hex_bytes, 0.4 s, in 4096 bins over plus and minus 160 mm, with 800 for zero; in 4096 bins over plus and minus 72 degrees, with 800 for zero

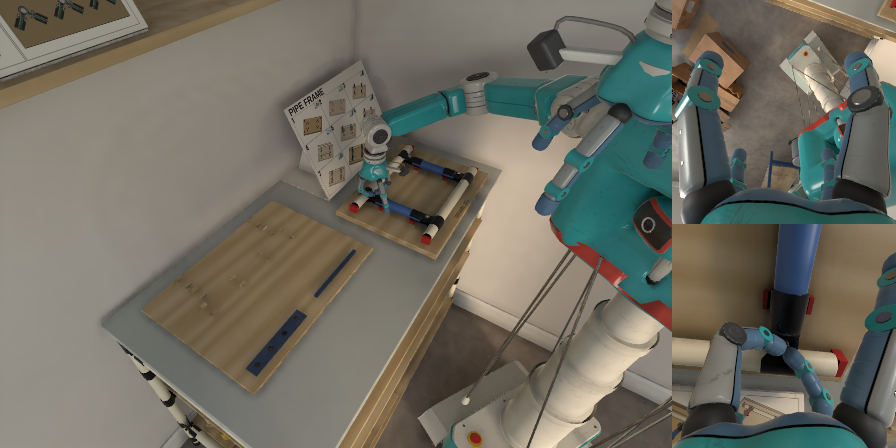R 116 767 910, 5 100 -4, -95 4 -32, 2, tips 0 -7 110, 94 0 110, 0 8 112, -94 0 110. L 248 225 291, 0 100 0, -45 0 89, 126, tips 0 73 123, 73 0 123, 0 -73 123, -73 0 123. Base. Camera 1616, 0 70 72, 100 0 0

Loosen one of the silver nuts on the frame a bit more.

800804804800809376FF98008118037D980081D8007EA7FF80E80080A800800800800800800000800800800800800800800800800800800800800800800
